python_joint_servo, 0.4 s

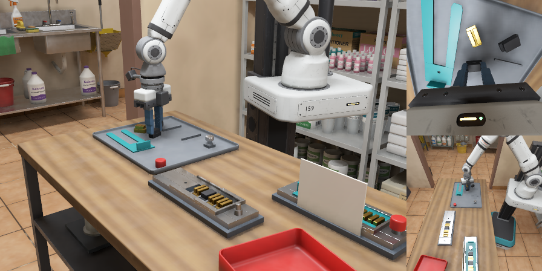R joints 86 40 109 0 31 -123, 96 -507 909, 0 0 -100, -60 80 0, 27. Torso joints 580. Base. Camera 1273 -756 1316, -89 30 -34, 32 95 0
arm.servo_j([1.500, 0.701, 1.904, -0.002, 0.539, -2.148])
arm.gripper.move(0.027)
torso.move(0.580)
base.move(0.000, 0.000, 0.000)

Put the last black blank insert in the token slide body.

arm.servo_j([1.499, 0.670, 1.908, -0.002, 0.565, -2.147])
arm.gripper.move(0.019)
